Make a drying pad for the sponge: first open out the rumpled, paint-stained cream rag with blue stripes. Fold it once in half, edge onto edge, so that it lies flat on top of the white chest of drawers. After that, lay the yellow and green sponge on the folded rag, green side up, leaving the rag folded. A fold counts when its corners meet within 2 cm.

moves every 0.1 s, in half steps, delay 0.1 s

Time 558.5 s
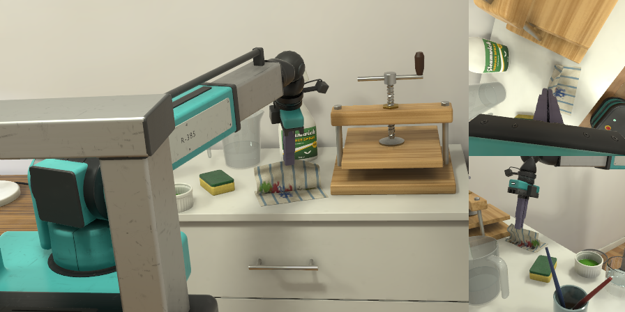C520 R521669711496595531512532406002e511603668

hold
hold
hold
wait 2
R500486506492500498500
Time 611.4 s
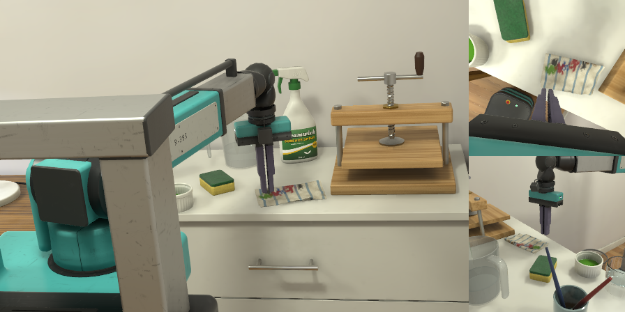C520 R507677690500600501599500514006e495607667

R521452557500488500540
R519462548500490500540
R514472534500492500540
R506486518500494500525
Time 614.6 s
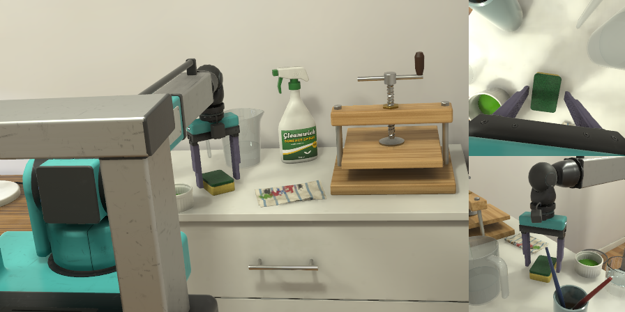C520 R475685727500600500592500540093e470614702

hold
R500498500500500500460
R500498500500500500460
R500500500500500500460
R500500500500500500461
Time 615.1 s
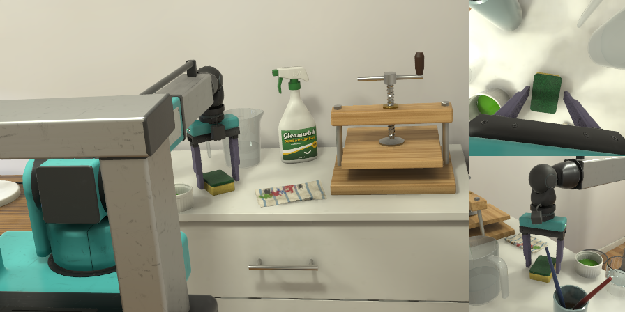C520 R475685727500600500592500540078e469615702

hold
hold
hold
hold
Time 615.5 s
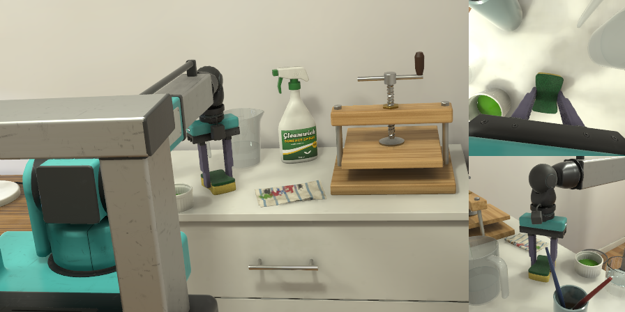C520 R475685727500600500592500540051e469614702

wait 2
R500480500500490500500
R502458499500482500500
R515442491500476500500
R531442483500470500500
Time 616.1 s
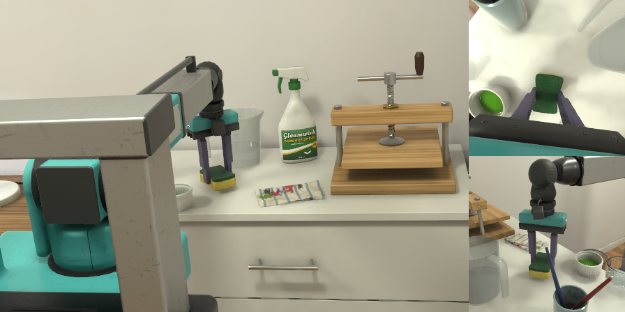C520 R475681727500600500589500546051e470611702

R552462472500452500500
R569486464500436500500
R584500455500432500500
R593504451500432500500
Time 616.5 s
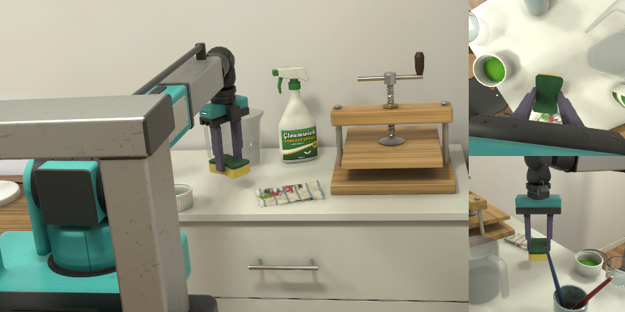C520 R485673721500600501568500573051e479604697

R598504448500434498500
R597504450499434498500
R588504454499434498500
R576504459500436500500
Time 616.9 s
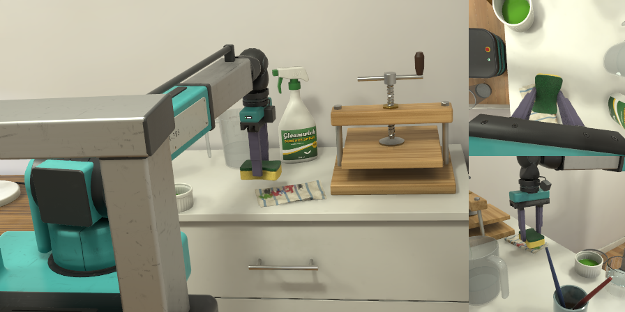C520 R506674710500600501525500597051e496604687

R562512468500456500500
R545524476500478498500
R524534487
R509540496
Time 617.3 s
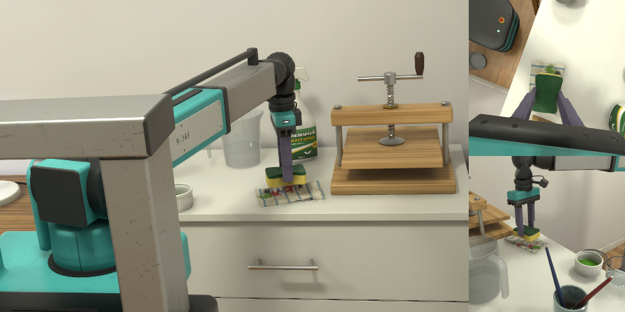C520 R520677703500600501492499600051e508607681

R502536499
R500528500
hold
R500504500
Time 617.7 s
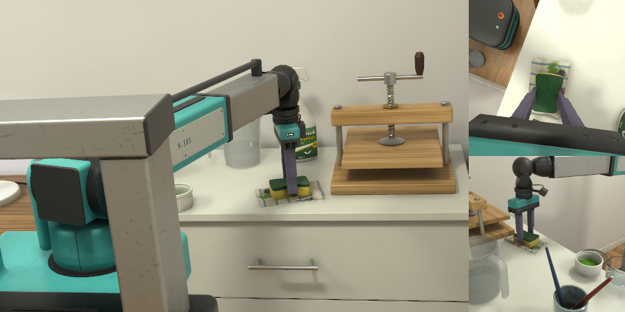C520 R521684703500600501492499600051e509613680

hold
hold
R500500500500500500527
hold
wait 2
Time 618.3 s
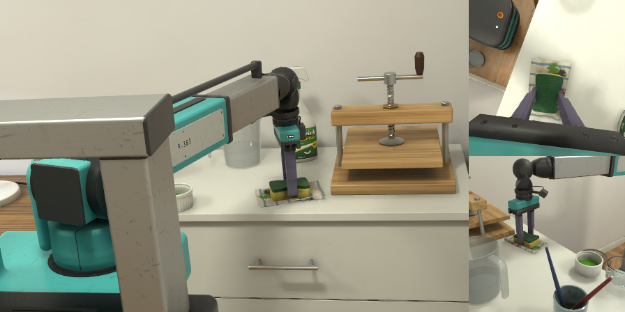C520 R521685703500600501492499600060e509614680

hold
hold
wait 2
R500482500
R498462500
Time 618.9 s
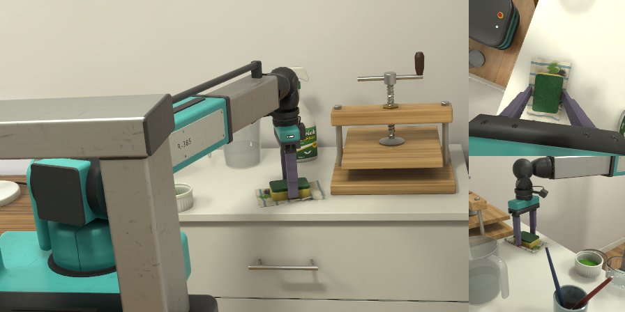C520 R521684703500600501492499600078e509614680

R497440495
R494428490500500500513
R486422474
R477424459500500502526
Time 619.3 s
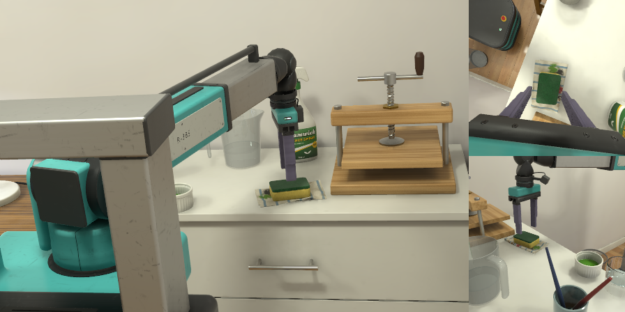C520 R520671701500600501492499600078e508604679

R472426448
R471432445498500500506
R476446455
R483464471
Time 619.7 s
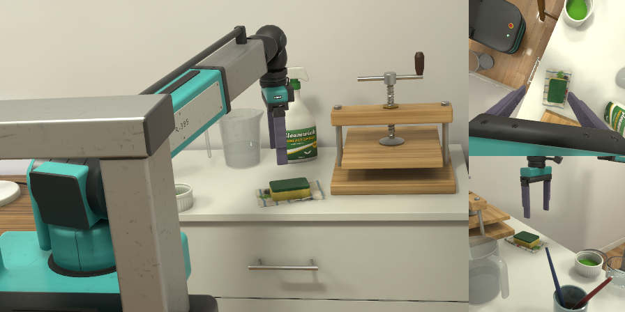C520 R514656690501600501492499600110e503590669

R491484485
hold
R500500500
hold
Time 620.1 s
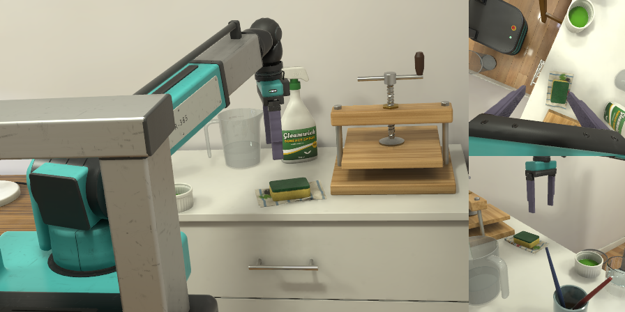C520 R512652687500600500492500600110e500586665

hold
hold
hold
hold
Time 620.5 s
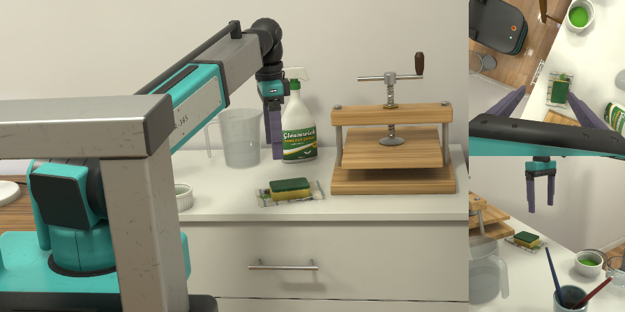C520 R512652687500600500492500600110e500586666

hold
hold
hold
hold
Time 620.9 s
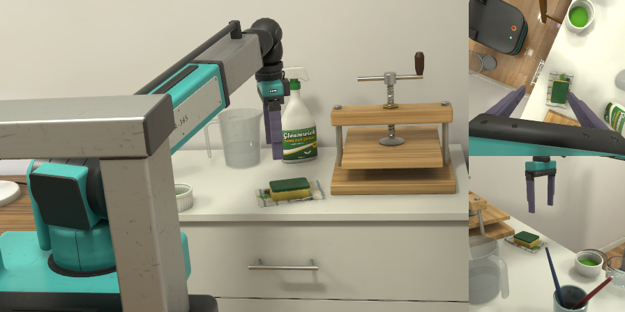C520 R512652687500600500492500600110e500586666

done
